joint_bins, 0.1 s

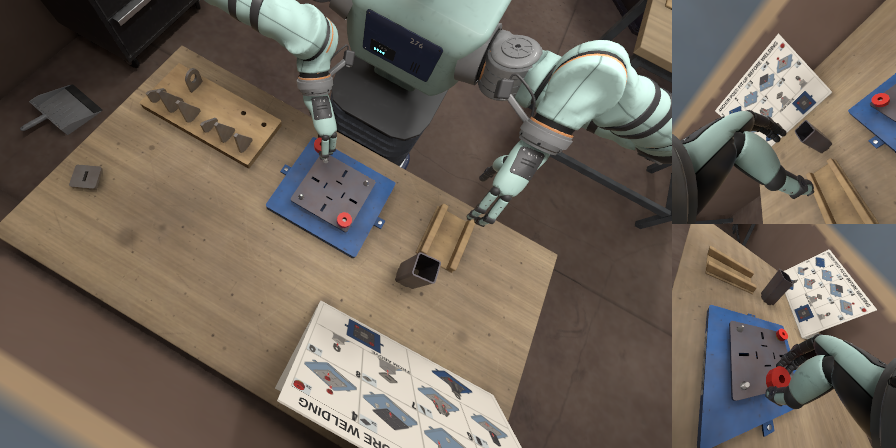R joints 112 63 -75 132 -124 73 -143, 435 -30 118, 1 0 -100, 72 69 1, 27, tips 12 21 104, 18 59 105, 3 61 105. L joints 102 98 -46 128 130 -114 102, 449 275 242, 0 0 -100, -99 -13 0, 68, tips 13 1 104, 17 -79 105, 3 -80 105. Torso joints 141. Base. Camera 771 111 690, -32 -5 -95, -49 87 12

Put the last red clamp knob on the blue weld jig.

124 125 125 130 119 126 133 38 128 128 128 128 128 128 128 128 128 128 128 128 128 128 128 128 215 128 128 128 128 128 128 128 128 128 128 128 128 128
